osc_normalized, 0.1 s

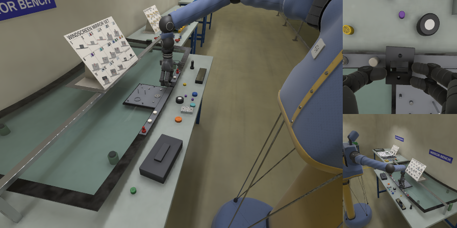R 701 -512 82, 0 1 -100, 10 100 1, 45, tips 0 -36 159, 15 31 160, -15 31 160. Base. Camera 444 540 701, 17 -76 -63, -98 -22 0

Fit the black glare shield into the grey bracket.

[0.123, 0.072, 0.019, 0.003, -0.003, 0.005, 0.60, 0.000, 0.000, 0.000, 0.000, 0.000, 0.000, 0.000, 0.000, 0.000, 0.000, 0.000, 0.000]
